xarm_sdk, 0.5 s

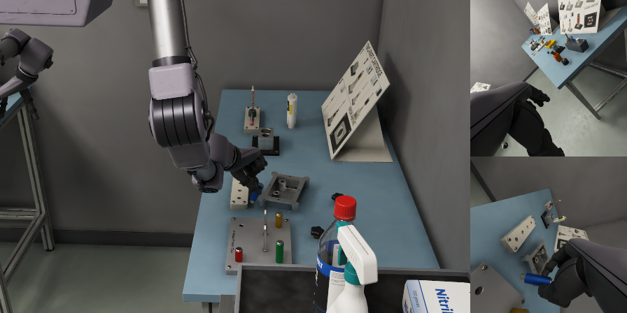R 226 -397 114, 7 -57 -82, 100 0 9, 6, tips 16 30 124, 21 57 126, 5 45 63, -12 43 55, -28 40 51. L 473 367 156, -9 -3 -100, -1 -100 3, 96, tips 15 12 123, 26 -105 124, 5 -106 125, -16 -106 122, -40 -102 103. Base. Camera -1053 -513 898, 87 12 -48, 13 -99 0
right.set_servo_cartesian([226.0, -396.8, 114.1, 174.0, 34.4, 86.4])
right.set_gripper_position(53)
right.move_thumb(15.7, 30.3, 124.3)
right.move_index(21.3, 57.5, 125.8)
right.move_middle(5.0, 45.0, 62.6)
right.move_ring(-11.8, 42.9, 55.5)
right.move_little(-27.7, 40.0, 50.7)
left.set_servo_cartesian([472.7, 366.6, 156.1, 178.2, 5.4, -0.8])
left.set_gripper_position(850)
left.move_thumb(15.0, 12.0, 123.1)
left.move_index(25.9, -105.4, 124.4)
left.move_middle(5.0, -106.2, 125.3)
left.move_ring(-16.1, -106.4, 121.7)
left.move_little(-39.7, -102.0, 103.2)
base.move(0.0, 0.0, 0.0)

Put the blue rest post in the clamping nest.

right.set_servo_cartesian([193.1, -363.6, 94.7, 165.3, 54.7, 78.7])
right.set_gripper_position(0)
right.move_thumb(18.8, 49.7, 117.7)
right.move_index(19.8, 37.7, 116.9)
right.move_middle(5.0, 44.2, 63.2)
right.move_ring(-11.6, 42.3, 56.0)
right.move_little(-27.4, 39.8, 51.0)
left.set_servo_cartesian([473.0, 366.7, 156.2, 178.2, 5.4, -0.8])
base.move(0.0, -0.1, 0.0)
